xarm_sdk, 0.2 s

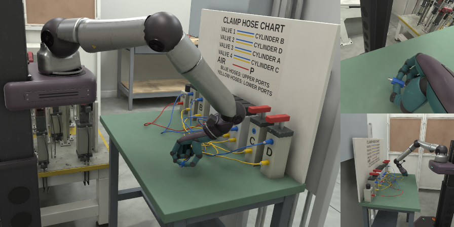R 367 -259 888, -32 -19 -93, -51 86 0, 0, tips 18 36 106, 18 57 107, 7 44 64, -10 41 58, -22 41 52. Base. Camera -162 -1027 1393, 49 81 -33, 86 -50 7
arm.set_servo_cartesian([367.2, -259.4, 888.4, -180.0, -21.5, -149.7])
arm.set_gripper_position(0)
arm.move_thumb(17.7, 35.9, 105.7)
arm.move_index(18.5, 57.4, 107.5)
arm.move_middle(6.5, 43.6, 64.5)
arm.move_ring(-9.9, 40.8, 57.7)
arm.move_little(-21.6, 40.7, 52.0)
base.move(0.0, 0.0, 0.0)

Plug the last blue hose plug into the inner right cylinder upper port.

arm.set_servo_cartesian([374.2, -265.9, 923.7, -180.1, -21.5, -133.1])
arm.move_thumb(21.7, 61.9, 86.8)
arm.move_index(24.6, 32.6, 88.8)
arm.move_middle(6.5, 43.6, 63.2)
arm.move_ring(-10.0, 40.9, 57.5)
arm.move_little(-21.5, 41.3, 51.2)
